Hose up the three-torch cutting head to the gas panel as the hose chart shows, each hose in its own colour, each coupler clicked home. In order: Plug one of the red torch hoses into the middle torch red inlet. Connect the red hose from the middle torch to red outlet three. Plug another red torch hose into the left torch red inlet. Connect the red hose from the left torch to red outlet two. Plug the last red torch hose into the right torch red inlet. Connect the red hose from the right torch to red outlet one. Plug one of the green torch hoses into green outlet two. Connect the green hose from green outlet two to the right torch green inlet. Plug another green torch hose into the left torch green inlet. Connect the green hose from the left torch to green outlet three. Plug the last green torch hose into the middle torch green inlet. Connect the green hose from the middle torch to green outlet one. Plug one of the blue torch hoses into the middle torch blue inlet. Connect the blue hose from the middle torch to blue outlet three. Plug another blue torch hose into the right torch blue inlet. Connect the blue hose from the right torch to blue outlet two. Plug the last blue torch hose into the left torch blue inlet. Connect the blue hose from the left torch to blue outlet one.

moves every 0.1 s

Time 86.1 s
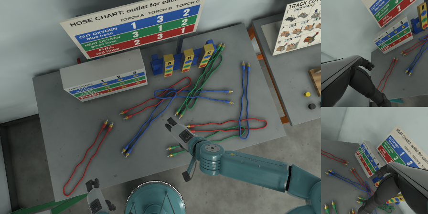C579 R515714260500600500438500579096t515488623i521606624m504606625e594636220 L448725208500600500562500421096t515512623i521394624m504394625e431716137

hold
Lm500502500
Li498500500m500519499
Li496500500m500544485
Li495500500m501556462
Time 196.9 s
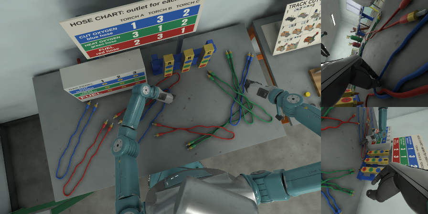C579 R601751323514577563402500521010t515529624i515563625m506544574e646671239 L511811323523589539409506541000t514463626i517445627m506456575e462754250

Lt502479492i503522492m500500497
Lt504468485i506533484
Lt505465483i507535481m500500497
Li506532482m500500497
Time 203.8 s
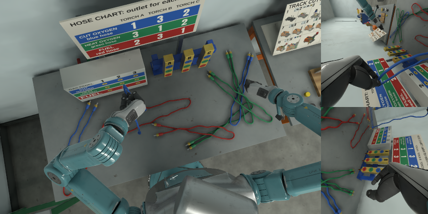C579 R601751323514577563402500521010t515529624i515563625m506544574e646671239 L472684291467564569410500457000t514461625i517449625m506455563e419701233

L495498499500495500500
L488497499500490500500
L477495498500488500500
L466493497499488500500
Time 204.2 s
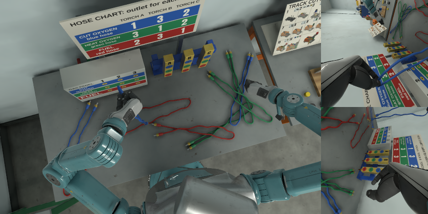C579 R602751323514577563402500521010t515529624i515563625m506544574e646671239 L467683291460564565415500447000t513461625i517449625m506455563e418700231

L457492496499488500500
L452492496500488500500
L450494496500488500500
L449496497499488500500
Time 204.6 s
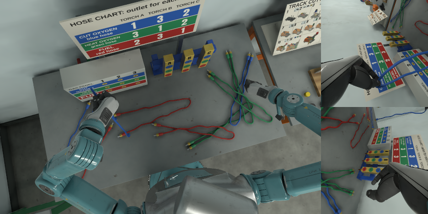C579 R601751323514577563402500521010t515529624i515563625m506544574e646671239 L447680289449565557426500433000t514461625i517449625m506455563e412700224

L447497499499488500500
L446499501500487500500
L447504503500487500500
L449509506499487500500e491507484
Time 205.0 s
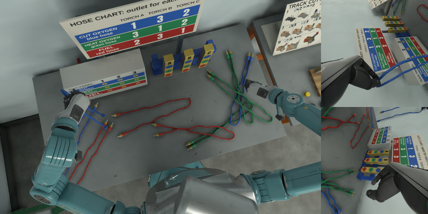C579 R601751323514577563402500521010t515529624i515563625m506544574e646671239 L427679288441566548437500422000t513461625i517449625m506455563e408702217

L451515509499487499500
L453519512500487499500
L455522514500487500500
L456525515500487500500
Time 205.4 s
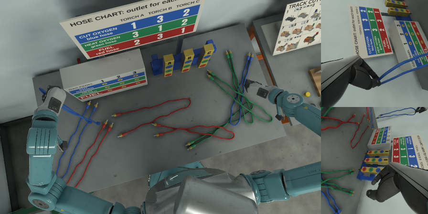C579 R601751323514577563402500521010t515529624i515563625m506544574e646671238 L404688293434567534455500411000t514461625i517449625m506455563e405706213

L460531512500487500500
L464537508500487499500
L470542502500486499500
L476545497499486499500
